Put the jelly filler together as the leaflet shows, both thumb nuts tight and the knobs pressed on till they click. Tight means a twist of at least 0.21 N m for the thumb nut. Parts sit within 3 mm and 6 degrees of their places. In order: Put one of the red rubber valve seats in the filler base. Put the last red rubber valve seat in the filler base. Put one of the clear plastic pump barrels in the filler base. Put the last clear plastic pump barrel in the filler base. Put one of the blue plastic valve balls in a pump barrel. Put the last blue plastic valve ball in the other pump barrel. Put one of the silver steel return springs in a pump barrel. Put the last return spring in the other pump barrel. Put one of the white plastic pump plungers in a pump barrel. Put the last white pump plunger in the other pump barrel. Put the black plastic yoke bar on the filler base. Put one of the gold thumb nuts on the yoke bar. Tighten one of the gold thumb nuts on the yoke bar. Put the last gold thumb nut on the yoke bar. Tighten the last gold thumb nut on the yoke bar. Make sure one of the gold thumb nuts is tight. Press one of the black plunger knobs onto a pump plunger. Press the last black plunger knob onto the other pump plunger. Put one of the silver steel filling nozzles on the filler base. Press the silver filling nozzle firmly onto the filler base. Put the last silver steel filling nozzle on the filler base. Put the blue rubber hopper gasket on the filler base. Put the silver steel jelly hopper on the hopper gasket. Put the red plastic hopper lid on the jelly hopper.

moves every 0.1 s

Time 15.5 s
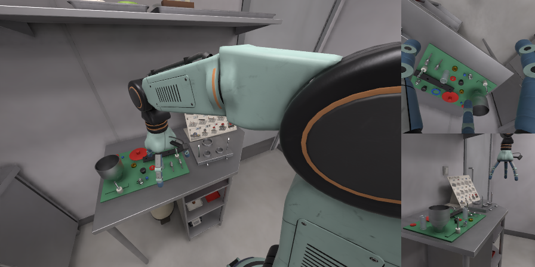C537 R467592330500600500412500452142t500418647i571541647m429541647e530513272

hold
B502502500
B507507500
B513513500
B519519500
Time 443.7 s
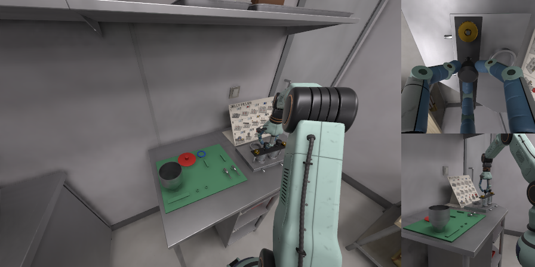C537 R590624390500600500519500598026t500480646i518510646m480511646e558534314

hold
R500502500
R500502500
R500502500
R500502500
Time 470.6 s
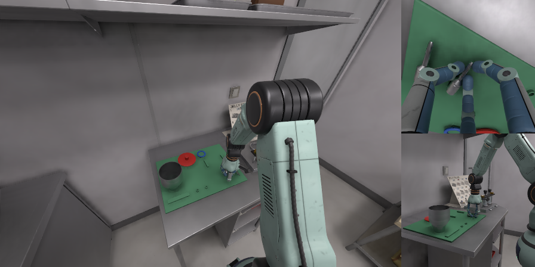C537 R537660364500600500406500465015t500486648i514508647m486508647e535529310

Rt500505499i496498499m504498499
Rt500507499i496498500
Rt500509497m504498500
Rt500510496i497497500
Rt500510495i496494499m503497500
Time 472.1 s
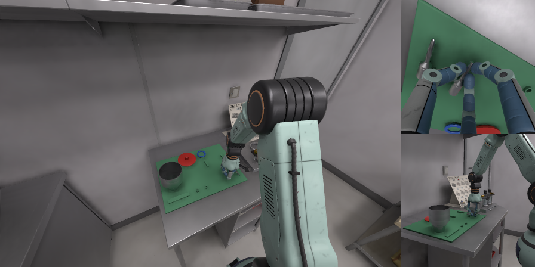C537 R537657364500600500406500465009t500488648i511507647m490508647e535528308

R500491500t500511494m502494497
R500494500
hold
Rt500501499m500497500
Rm501494500
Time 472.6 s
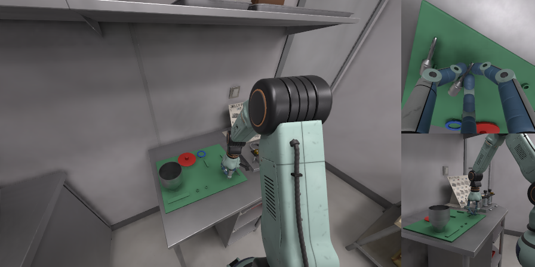C537 R537655364500600500406500465009t500488648i510508647m489508646e536527307

R502499499t500503498m500493500
R512493494500501500500t500506497m500493500
R523487489501503500500t500509495m501494499
R528486487501503500500t500512494m502495498
R529488488501502500500
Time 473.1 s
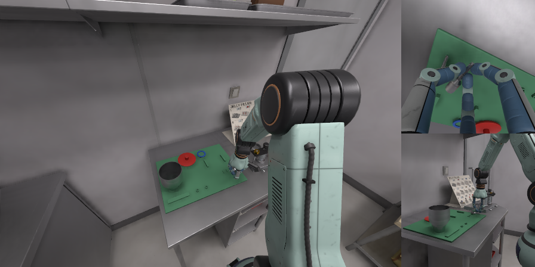C537 R546650360499600501405500468009t500488647i510507647m489506648e539524302

R532491491
R536495493500501500500
R538498496
R539500497
R539500498
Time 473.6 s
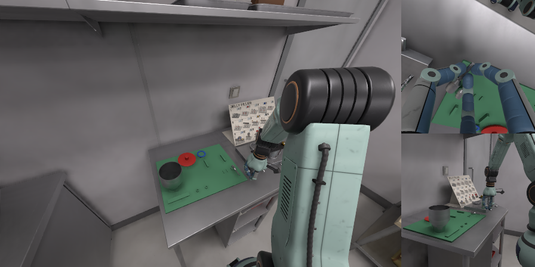C537 R567649356499600502405499469008t500488647i510508647m489506647e546522299

R539500498
R539500499
R539500500
R539503502
R538505506
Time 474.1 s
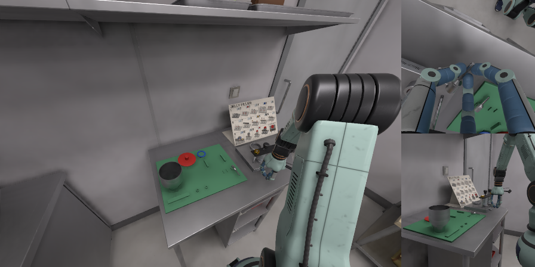C537 R588649356499600502405499469008t500488647i510508647m489506647e555525302

R538505509
R538504510
R538505510
R538505509
R538505509
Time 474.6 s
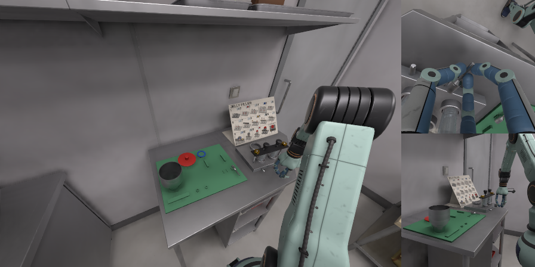C537 R609652361499600502405499469008t500488647i510508647m489506647e567532308

R537505510
R538506511
R536506510
R524507507
R511508503
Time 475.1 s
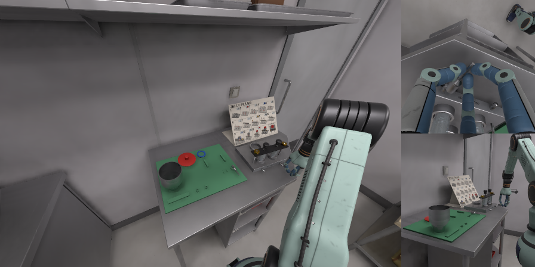C537 R625656366499600501405499469008t500488647i510508647m489506647e578541313

R504508502
R504509503
R505509503
R504508502
R502505501
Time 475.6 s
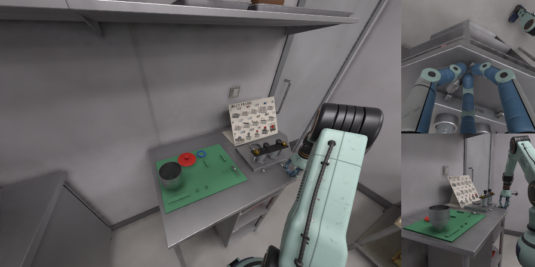C537 R628660367499600502405500469008t500488647i510508647m489506647e581545315

hold
hold
R500500500501499500500
R500500500503497500500
R500500499504496501500
R499500499503497502500
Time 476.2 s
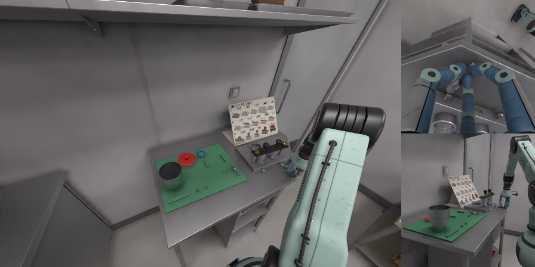C537 R628660367499600505406501466008t500488647i510508647m489506647e581544315

R500500499503497501500
R500500500503497501500
R499500500502498501500
R499501501
R499501502
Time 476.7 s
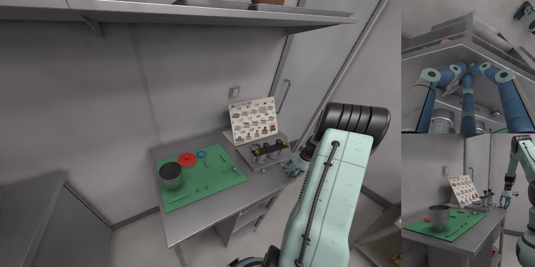C537 R627660367497600509408500462008t500488647i510508647m489506647e582544314

R499500502
hold
hold
hold
R500500501
R499500502
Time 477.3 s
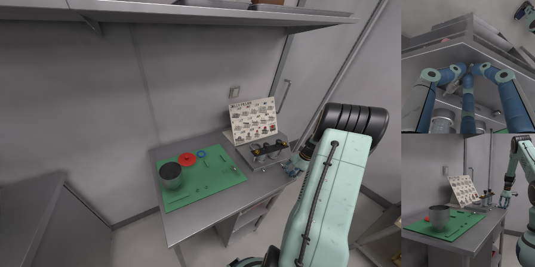C537 R627660368497600509407500462008t500488647i510508647m489506647e581544314

R499500502
R500500502
R500500502
R499500502
hold
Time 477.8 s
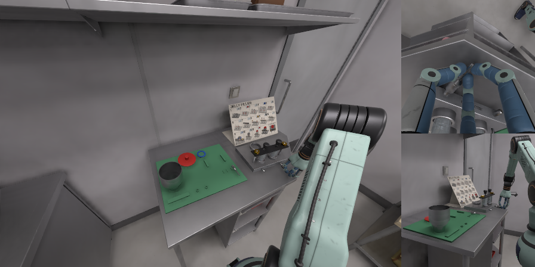C537 R627661369497600509408500462008t500488647i510508647m489506647e581544315

R500500502
R500500502
R499500502
R499500502
R499500502
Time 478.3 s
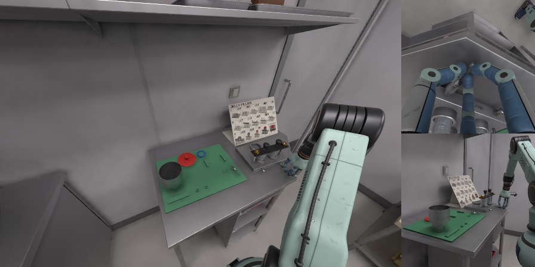C537 R626661370497600509407500462008t500488647i510508647m489506647e581545315

R499500502
R500500502
R500500501
hold
hold
R499500501
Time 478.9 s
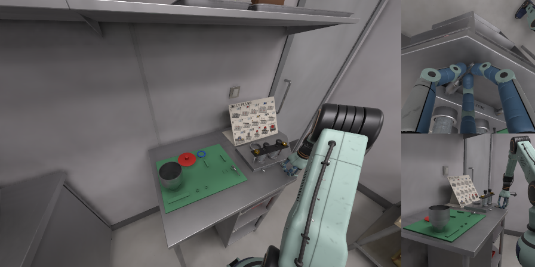C537 R626661371497600509407500462008t500488647i510508647m489506647e581545315

R499500502
R499500503
R499500503
R499500503
R499500502
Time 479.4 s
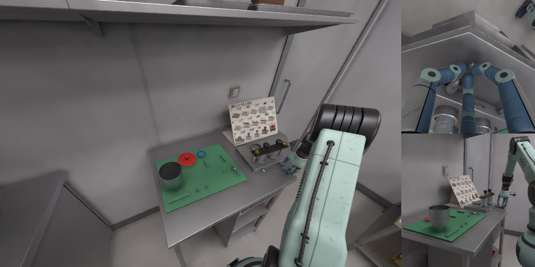C537 R626661372497600509407500462008t500488647i510508647m489506647e581545316

R499499502
R499499503
R499500503
R499500503
hold
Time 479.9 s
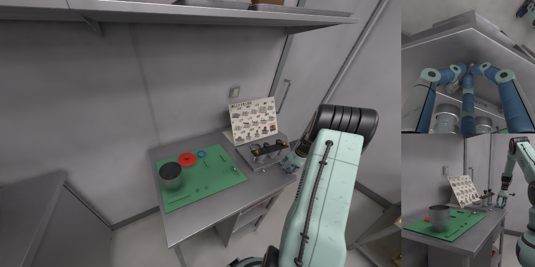C537 R625660374497600509408500462008t500488647i510508647m489506647e581546317

hold
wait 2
R499500501
hold
R499500502
R500500501
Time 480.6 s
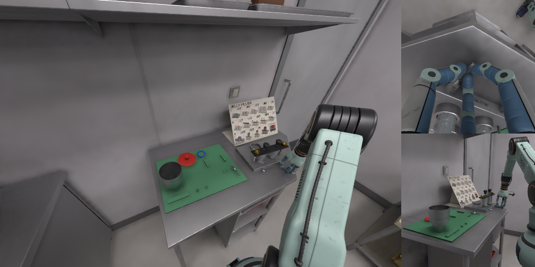C537 R625660374497600509407500462008t500488647i509508647m489506647e580546317

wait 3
R500500501
R499500502
hold
R499500502
hold
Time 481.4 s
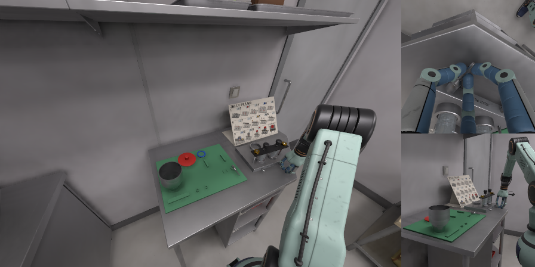C537 R625660375497600509407500462008t500488647i510508647m489506647e580546317

hold
R499500502t500503500m501499499
R499500503t500505499
Rt500506498i498495498
R499501502t500509497m499498499
Rt500510496m498497499
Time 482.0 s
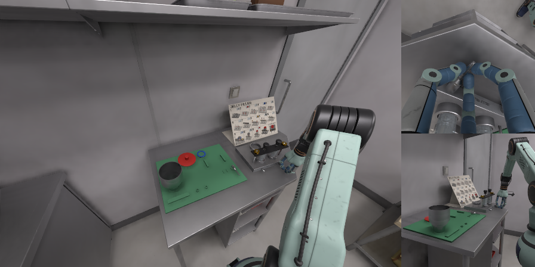C537 R625660375497600509407500462008t500488648i510508647m490507646e580546318

Rt500511495m498496499
Rt500503498m500498501
Rt500504496m500497501
Rt500505495m500496501
Rt500508494m500496500
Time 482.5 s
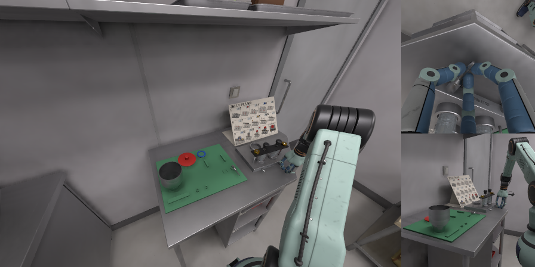C537 R625661375497600509407500462009t500487647i510507647m490506648e580546318

Rt500511494m500495499
Rt500513494m500495498
hold
Rt500508499i496495500m504497499
Rt500512497i496493500m507495498
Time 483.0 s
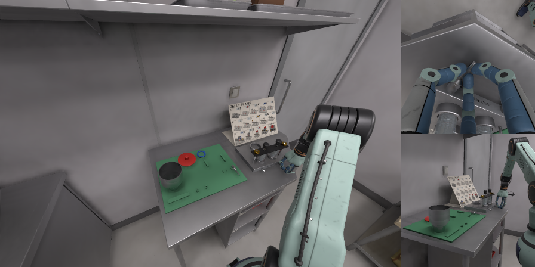C537 R625661375497600509407500462008t500488647i510508648m490507648e580547318

Rt500512497i497491500m506495499
Rt500515495i496489499m507493498
Rt500518492i494486496m508490496
Rt500522487i492484492m509488493
Rt500524485i495484494m507487494
hold
Rt500509494i499496497m500497497
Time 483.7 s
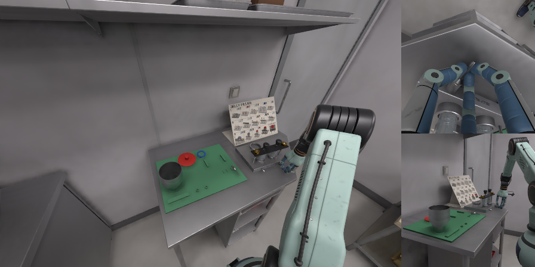C537 R625660375497600509407500462005t500490648i509507650m492507649e580546318

Ri501495498m498496498
Ri503494498m497495498
Ri501491497m499492497
Ri500488496m502489496
Ri497485494m504487495
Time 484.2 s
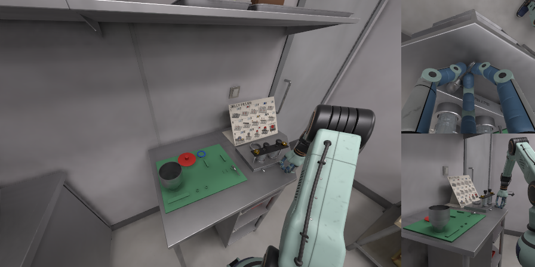C537 R625661375497600509407500462007t500488648i510507648m491506647e580546318

R499500501
R499500502
hold
hold
R499500502
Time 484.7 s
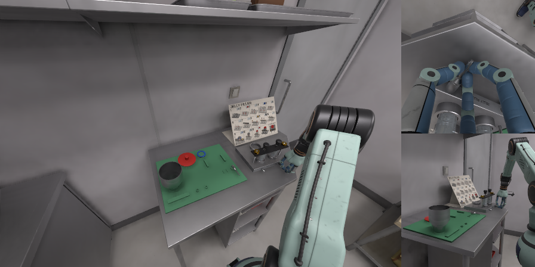C537 R624661376497600509407500462006t500486648i510504647m492503646e580547318

R499500503
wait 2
R499500503
R499500504
hold
Ri496501500m500501501
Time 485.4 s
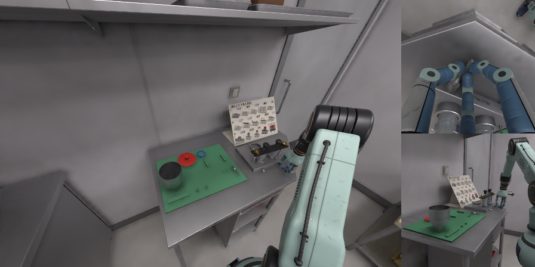C537 R624660376497600509407500462006t500485648i511503647m493503646e580547318

Rt500512494i492501499m500502501
Rt500511494i489501498m500502502
Rm499498502
R499500500i491494496m499495501
Rt500507495i493490495m502491498
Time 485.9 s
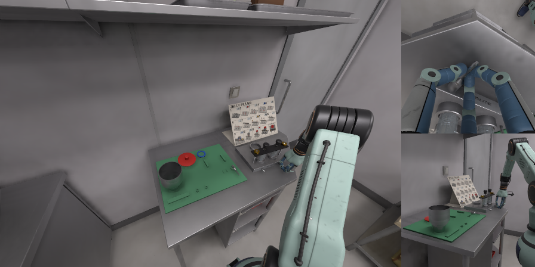C537 R624661376497600509407500462005t500489646i504508647m491507649e580547318

R499500499t500508495i498490496m504489495
hold
Ri503498499m503499497
Ri506497500m504500497
Ri507496500m505500497
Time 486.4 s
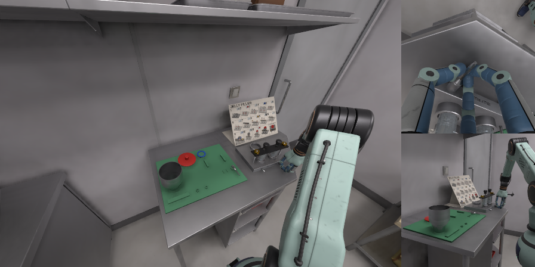C537 R624661376497600509407500462005t500488646i506506647m491506648e580547318

R500499499t500508494i507493499m506497495
Ri504491498m506494495
R500499498i500490498m505491496
R500499497i495490497m503489497
R501498497
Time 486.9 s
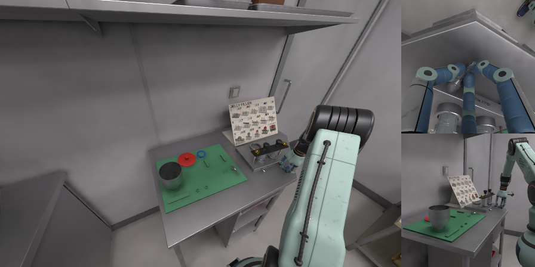C537 R624661376497600509407500462005t500487645i511503647m494505645e580547317

Ri496501499m499499501
Ri494503499m498500502
Rt500509494i492503498m498500502
Ri491500497m498497501
Ri492497497m500494499
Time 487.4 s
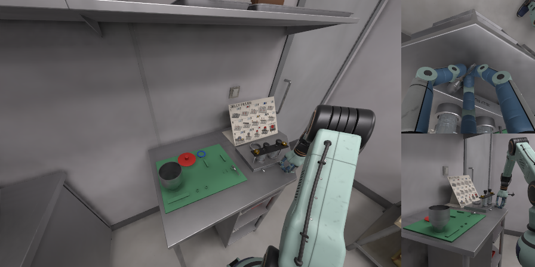C537 R625661375496600509408500462005t500489643i505508647m491507649e580547317

R499499498t500507495i497495498m503492496
Ri501496499m503492495
R500498498
hold
Ri504497500m504499499
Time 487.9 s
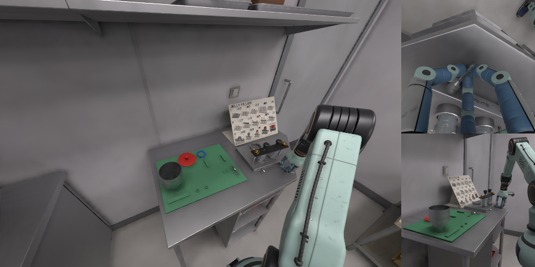C537 R625661375497600509408500462004t500488643i505506646m490505647e580546317

R500498499t500506496i503498500
Rt500502499i500499500m501499500
Rt500499500i499500499m498499499
Rt500497500i501501499m496501499
Rt500495500i503503499m494502499
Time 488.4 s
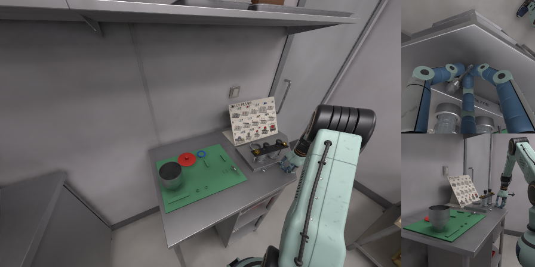C537 R625661375497600509408500462009t500485643i507507646m489506647e580546317

Rt500489502i514507500m488506499
Rt500489503i513505501m491505500
Rt500495503i509503501m495503500
Rt500502501
R500500499i501499500
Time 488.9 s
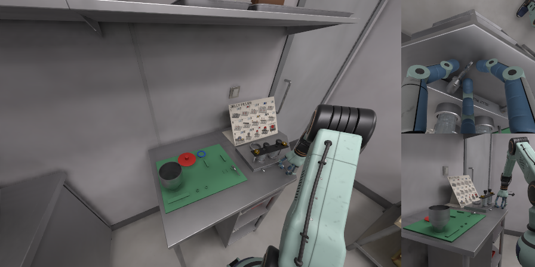C537 R625661375497600509407500462029t500477646i519512647m480511647e580546317

R502500493t500502500
R505500487
R506501484
R505501484
R500500489
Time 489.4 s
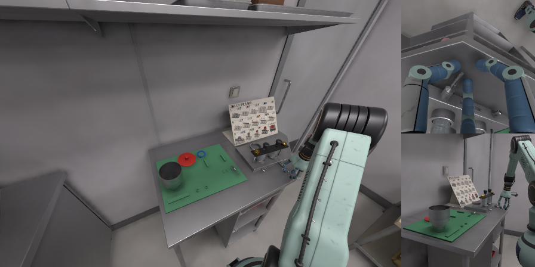C537 R627661368497600509407500462028t500478646i519511647m480511647e581544314

R495500494
R493500497
R493500497
R493500497
R493500498
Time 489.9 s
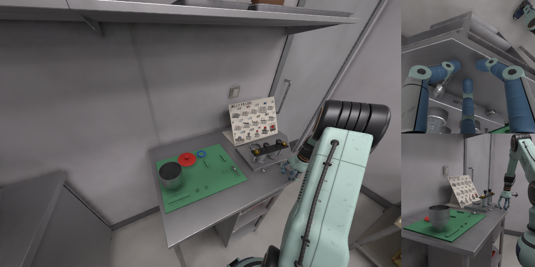C537 R623661366497600509407500462028t500478646i519511647m480511647e579542313

hold
hold
R500500500
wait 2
R501499500
R502499501
R502499501
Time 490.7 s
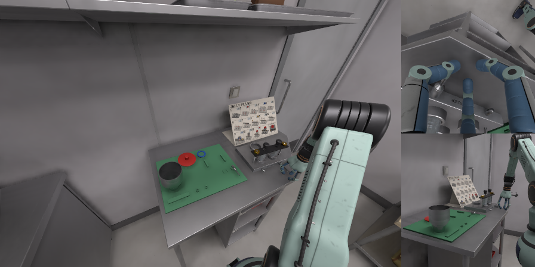C537 R623661366497600509407500462028t500478646i519511647m480511647e579541313

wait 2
R499500500
R499500501
hold
R500500501
R500500501
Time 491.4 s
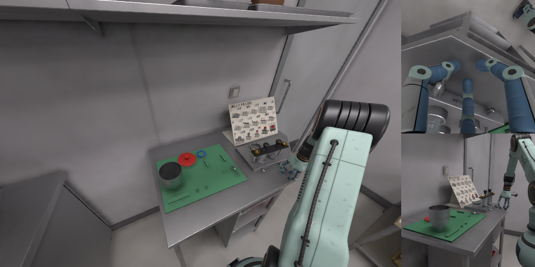C537 R623660366497600509407500462028t500478646i519511647m480511647e579542313

hold
hold
R499500501
R499500502
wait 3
R499500501
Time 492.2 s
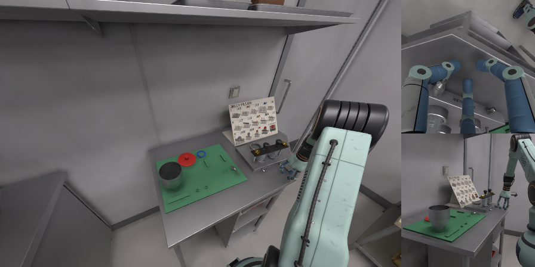C537 R623660367497600509407500462028t500478646i519511647m480511647e579542314

hold
R500500501t500500501
hold
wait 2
R499500502
hold
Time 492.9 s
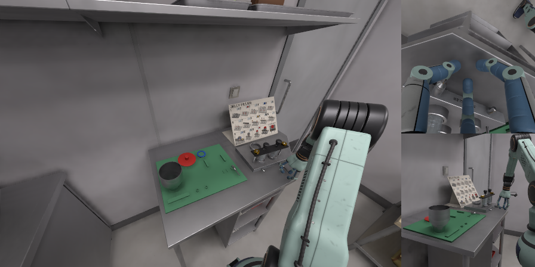C537 R622660367497600509407500462028t500479647i519511647m480511647e579542314

R499501502t500499500
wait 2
Rt500499500
hold
R499500503
R499500504
hold
Rt500498500
hold
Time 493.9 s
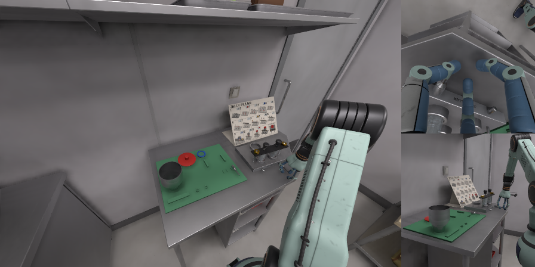C537 R622660368497600509407500463028t500479646i519511647m480511647e579542314

hold
R499500504t500498501
R498500505
R498501506
hold
Rt500498502
R498500506
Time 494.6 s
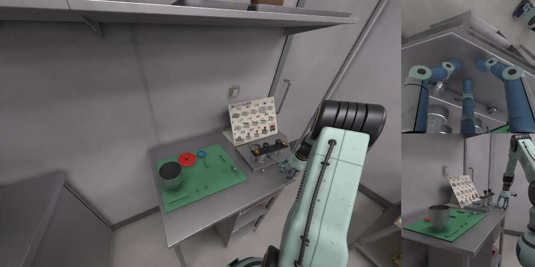C537 R622660368497600508407500463028t500479646i519511647m480511647e578542315

Rt500497502
hold
R499501506
R499501504
R500501502
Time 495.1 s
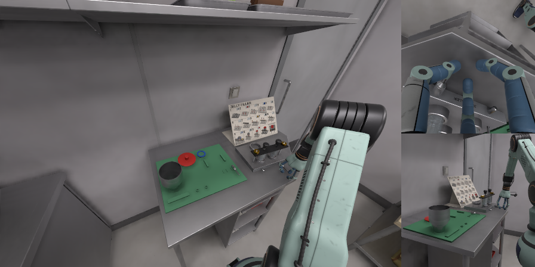C537 R622660368497600509407500463028t500479647i519511647m480511647e578542315

R501501500t500497501
R501500498
R500493497t500497500
R500486496
R500483495t500500499
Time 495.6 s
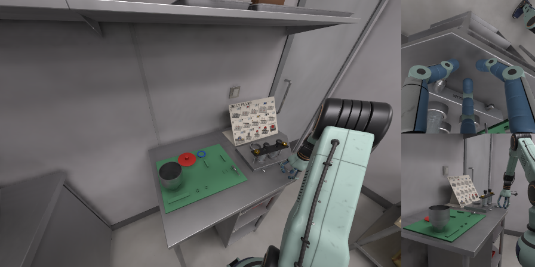C537 R623657366497600509407500462030t500475647i519511647m480511647e578540312

R500484495t500502499
R500490497
Rt500502500
hold
hold
R484497496499500499500
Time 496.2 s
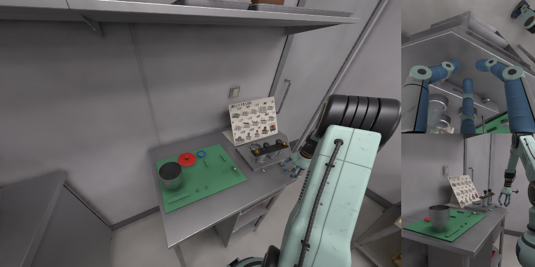C537 R622653365497600509407500462028t500478647i519511647m480511647e577537310

R467494491498499499500
R460492489497499499500
R460492489497499499500
R462492489497499499500
R461493489496500499500
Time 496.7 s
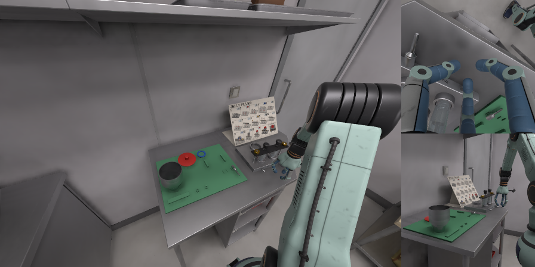C537 R603649359499600505408501461028t500478647i519511647m480511647e563529305

R461494490496500499500
R461495493497499500500
R461497499
R462499504
R462500508
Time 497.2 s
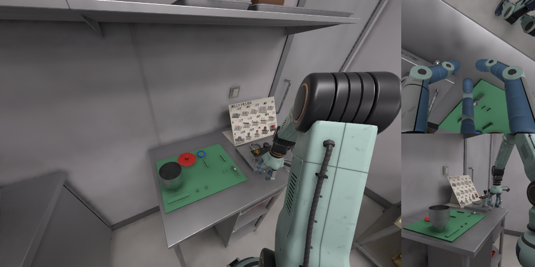C537 R582647357500600501408501460028t500478647i519511647m480511647e552524301

R462500510
R462501510
R462502510
R463502511
R465503511
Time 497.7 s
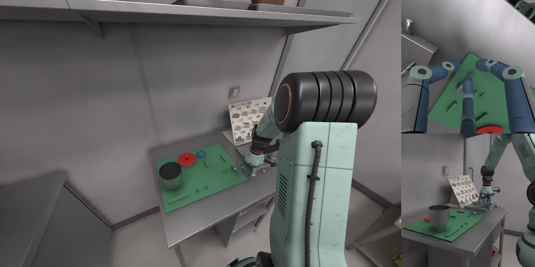C537 R561648363500600500408501460028t500478647i519511647m480511647e544524303

R473506511
R483509510
R489510511
R491510511500500500500
R494507507
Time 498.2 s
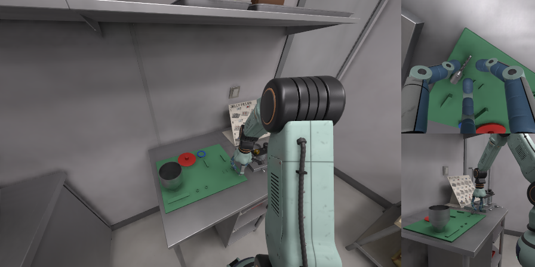C537 R551652369500600500408500460028t500478647i519511647m480511647e541528308

hold
hold
hold
hold
R500504500
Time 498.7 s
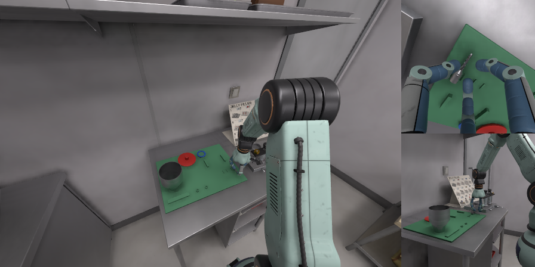C537 R551653369500600500408500460028t500478647i519511647m480511647e541528309

R500508500
R500510499
R500510499
R500508500
R500506501
